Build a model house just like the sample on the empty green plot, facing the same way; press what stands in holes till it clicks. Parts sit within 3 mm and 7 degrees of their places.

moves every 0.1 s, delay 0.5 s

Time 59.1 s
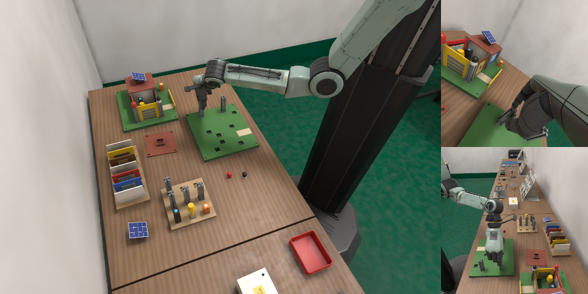C549 R482697479497600503470496595014t519533648i520580650m508551582r487550574e580632431

R502489451
R502497446
R502500445499500498500
R502501446
R501501446499501499500
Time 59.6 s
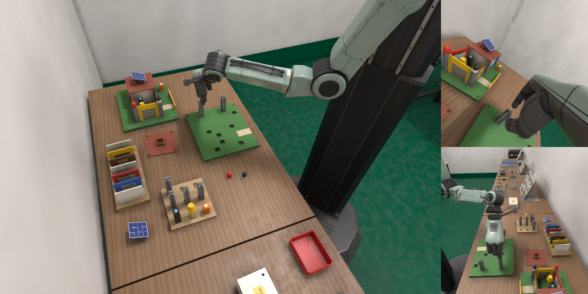C549 R482684469497600503470496595014t519532648i520580650m508552588r487548580e582633428

R502501446498501499500
R502502446
R502502445
R501501445499500499500
R502501446
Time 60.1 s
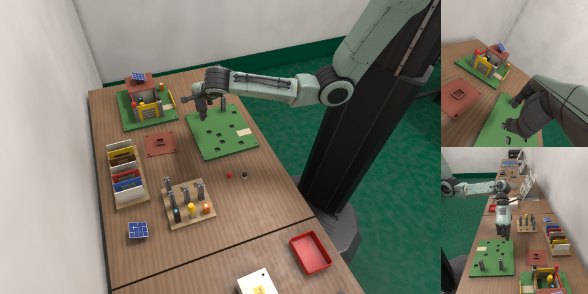C549 R483684440498600503471496596015t519532648i520580650m508552589r487548580e583633421

R502502446498501499500
R502502447
R501502449
R501503452499500499500
R502505458
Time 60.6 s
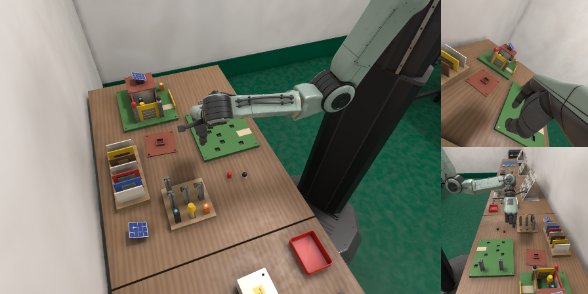C549 R484684413499600502471498596015t519532648i520580650m508552589r487548580e578631411

R501507470
R501508483
R500505493
hold
hold
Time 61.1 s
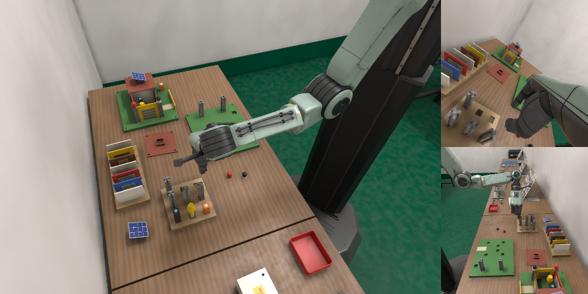C549 R485686383500600501473499596015t519532648i520580650m508552589r487548580e571626399

hold
hold
R500503500499500500500
R500507500
R500512500
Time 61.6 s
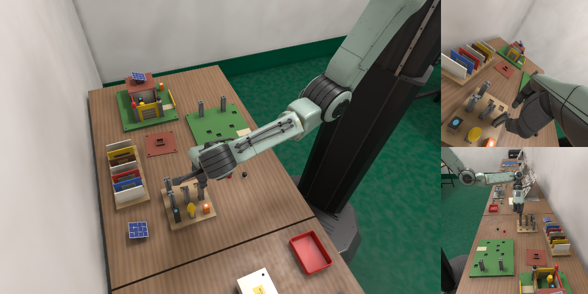C549 R485689378500600501472499596015t519532648i520580650m508552589r487548580e570624397

R500515500
R500516500
R500515500499500500500
R500509500
R500503500
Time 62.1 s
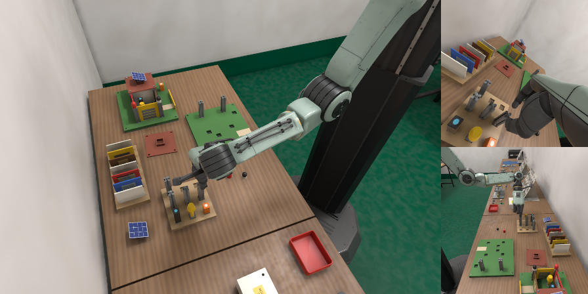C549 R485692378500600500472500596015t519532648i520580650m508552589r487548580e569624397

hold
hold
Rt500503500i500497500
Rt500504500i500495500
Rt500504500
